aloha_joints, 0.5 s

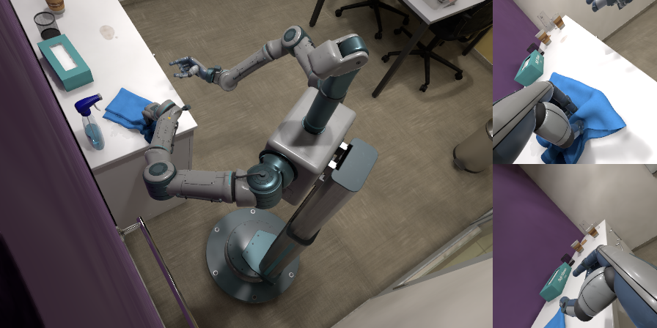R joints 83 44 48 83 -79 60 50, 673 -165 917, 55 83 -6, 83 -55 9, 23, tips 16 19 122, 15 76 123, 6 36 86, -9 31 79, -18 32 70. L joints 74 31 80 87 -123 -55 77, 608 27 819, 2 -1 -100, -96 27 -2, 5, tips 16 -40 120, 21 -61 122, 4 -60 122, -13 -55 120, -28 -57 107. Torso joints 845. Camera -8 662 2075, 15 -48 -87, -83 -54 15
[1.293, 0.537, 1.397, 1.514, -2.155, -0.964, 1.340, 0.05, 0.016, -0.040, 0.120, 0.021, -0.061, 0.122, 0.004, -0.060, 0.122, -0.013, -0.055, 0.120, -0.028, -0.057, 0.107, 1.444, 0.774, 0.838, 1.445, -1.372, 1.044, 0.868, 0.24, 0.016, 0.019, 0.122, 0.015, 0.076, 0.123, 0.006, 0.036, 0.086, -0.009, 0.031, 0.079, -0.018, 0.032, 0.070, 0.845]

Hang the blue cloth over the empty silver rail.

[1.306, 0.486, 1.371, 1.502, -2.120, -0.885, 1.211, 0.00, 0.017, -0.055, 0.113, 0.020, -0.048, 0.118, 0.004, -0.055, 0.120, -0.013, -0.055, 0.120, -0.028, -0.057, 0.108, 1.444, 0.772, 0.838, 1.443, -1.372, 1.043, 0.870, 0.24, 0.015, 0.019, 0.122, 0.015, 0.076, 0.123, 0.006, 0.036, 0.087, -0.009, 0.032, 0.077, -0.018, 0.032, 0.071, 0.845]
